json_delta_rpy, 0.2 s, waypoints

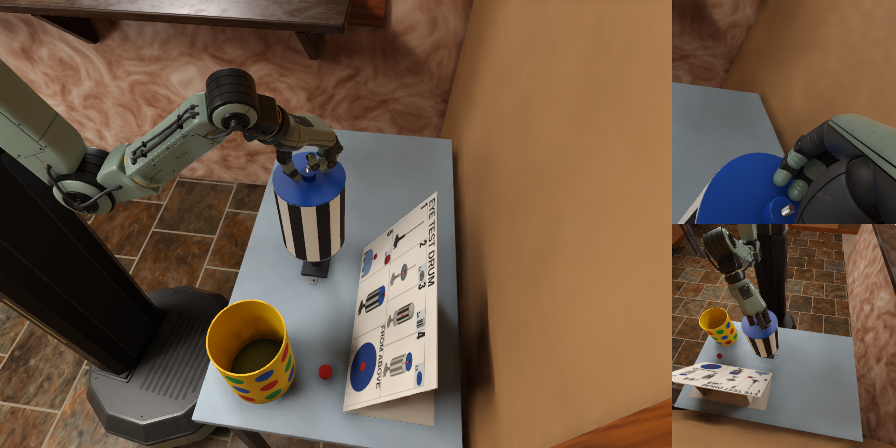R 540 207 1113, 0 0 -100, 64 77 0, 40, tips 20 31 147, 30 92 150, 8 88 149, -13 48 77. Camera 760 -339 1715, -17 57 -80, 96 27 -1

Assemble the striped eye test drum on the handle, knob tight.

{"arm": {"position": {"x": 0.7, "y": -0.7, "z": 17.9}, "rotation": {"roll": -0.1, "pitch": 0.0, "yaw": 0.0}, "grip": 0.47, "thumb": {"thumb_x": -1.0, "thumb_y": -12.0, "thumb_z": 1.0}, "index": {"index_x": 0.7, "index_y": 0.4, "index_z": 0.1}, "middle": {"middle_x": 0.0, "middle_y": 5.5, "middle_z": 1.1}, "ring": {"ring_x": 0.0, "ring_y": 0.3, "ring_z": 2.8}}}
